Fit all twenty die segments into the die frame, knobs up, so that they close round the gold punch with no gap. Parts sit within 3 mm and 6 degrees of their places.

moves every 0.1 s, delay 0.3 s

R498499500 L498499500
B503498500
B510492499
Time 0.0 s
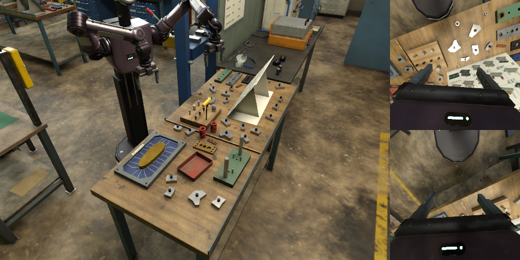C540 R425695584500600500579500562110e355598565 L522674614500600500579500562110e487599682

R499500499 B519483498
L498500496 B528475498
B535469497
B540465496
B543462496
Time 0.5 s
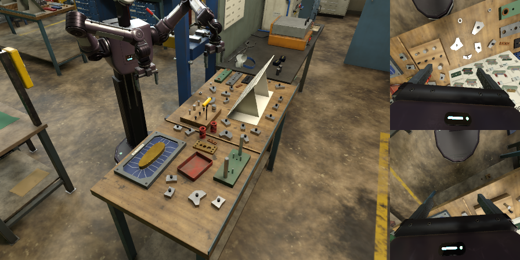C540 R424694574500600499579500561110e354599554 L521674604500600500579501561110e486599670

B544461496
B543463496
B539466497
B534470497
B527476498
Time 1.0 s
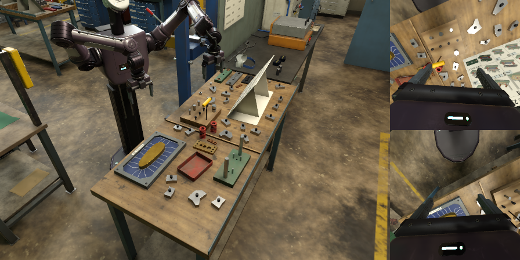C540 R421695541500600500580500560110e351598524 L518675569500600500580500560110e485599638

B519484498
B509492499
hold
hold
hold
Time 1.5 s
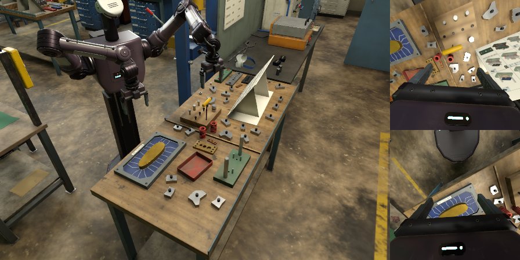C540 R418695522500600500580500559110e348598506 L516674550500600501580500559110e483599621

hold
hold
hold
hold
hold
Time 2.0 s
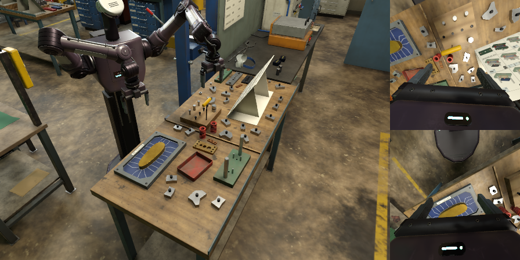C540 R419695524500600500580500559110e349598507 L516675552500600500580500560110e484599620

hold
hold
B503498500
B511492499
B520484499
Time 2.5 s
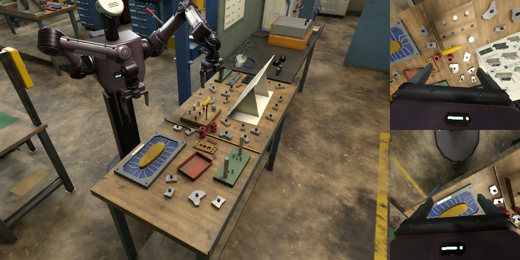C540 R419694524500600500580500559110e348598507 L516674552500600500580500559110e483599620

B529477499
B537472498
B542468497
B543467498
B541468498
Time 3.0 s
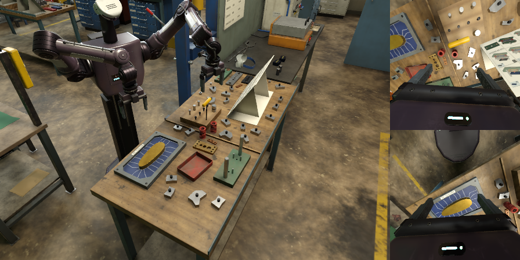C540 R418694508500600500581500559110e348599491 L515674535500600500581500559110e483599603

B537471498
B531476498
B524482499
B514489499
hold
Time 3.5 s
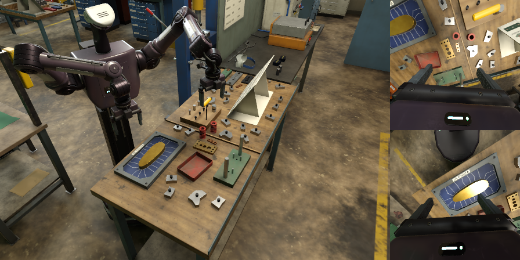C540 R416695480500600500581500558110e346598464 L514674506500600500581500558110e483599576

hold
hold
hold
hold
hold
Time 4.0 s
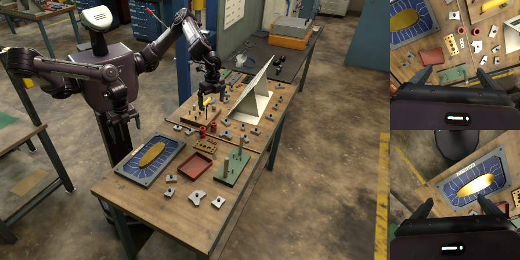C540 R416694476500600500581500558110e345598460 L514674503500600500581500558110e482599572

hold
hold
hold
hold
R504502498500504500500
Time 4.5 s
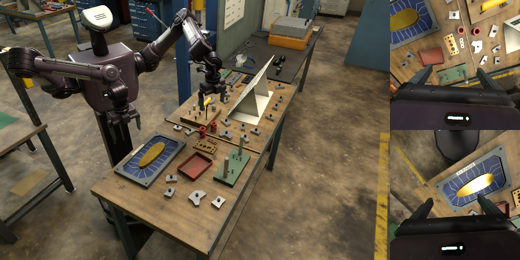C540 R416695475500600500581500558110e346598459 L514675501500600500581500558110e482599571

R509505494500508500500
R514507491500512500500
R518508488500515500500
R521509488500517500500
R521509489500517499500
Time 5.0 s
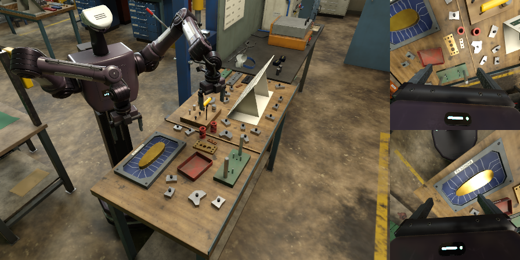C540 R420696473500600500587500549110e350600459 L514675502500600500581500558110e482599571

R521508489499516499500
R520508489499516499500
R521508488500517500500
R521509487500517500500
R522510487500517499500
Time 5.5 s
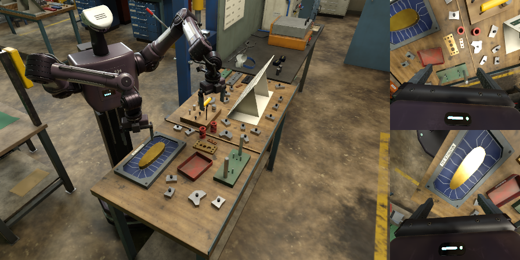C540 R433702467500600500598500519110e362605458 L514674502500600500581500558110e482599571

R522509488500517499500
R521508488500517499500
R520508489499516499500
R520508489499516500500
R521507488500517500500
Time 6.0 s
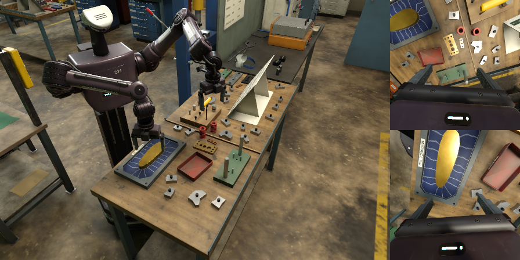C540 R446707459500600500599500485110e373613459 L514675502500600500581500558110e482599571

R522508488500517499500
R521508488500516499500
R520508488500517500500
R519507488499516500500
R516506491499512499500
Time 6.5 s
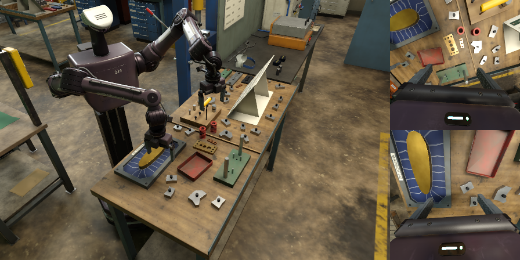C540 R459712453500600501589501454110e385621463 L514675502500600500581500558110e482599571

R510505494499509499500
R504502497
hold
hold
hold
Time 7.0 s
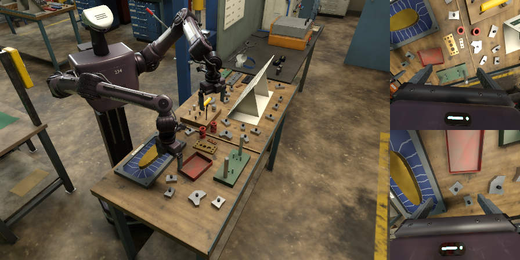C540 R467715448500600500577500437110e394628468 L514675502500600500581500558110e482599571

hold
hold
R497499501
R496499501
hold
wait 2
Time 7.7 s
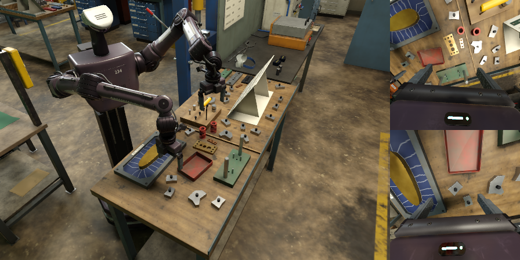C540 R467715448500600500578500437110e393628468 L514675502500600500581500558110e482599571

R497509500501501500463
R496521500501501500460
R496533498500500500460
R496539498500500500500
R497532499
